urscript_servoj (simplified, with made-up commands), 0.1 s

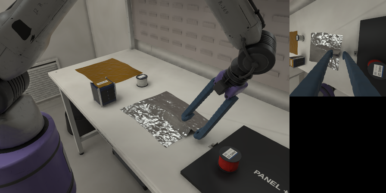R joints 39 44 99 28 57 -54, 608 -256 61, 3 48 -88, -7 -88 -48, 59. Torso joints 194. Camera 64 -709 626, 48 70 -52, 80 -60 -6
servoj([0.6767, 0.7689, 1.7302, 0.4881, 1.0009, -0.9440])
rq_move(175)
set_torso([0.194])

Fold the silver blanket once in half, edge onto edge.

servoj([0.6683, 0.7781, 1.7429, 0.4975, 0.9792, -0.9511])
